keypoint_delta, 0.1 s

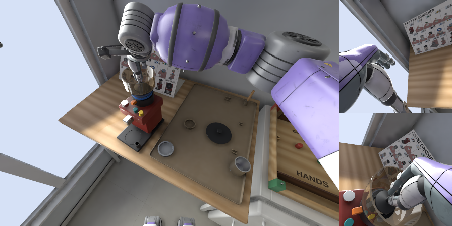R -111 298 405, 0 100 3, -32 -3 95, 3, tips 15 38 124, 23 54 125, 6 57 125, -10 43 56. L -441 155 287, 0 99 11, -3 11 -99, 96, tips 15 12 123, 21 -106 124, 4 -106 125, -13 -107 122. Base. Head 1 51. Camera 580, 0 78 63, 100 0 0

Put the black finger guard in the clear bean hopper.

R500500500498500504501500496t500501500i500498500m500498499r500500500 L500500500 B500500500
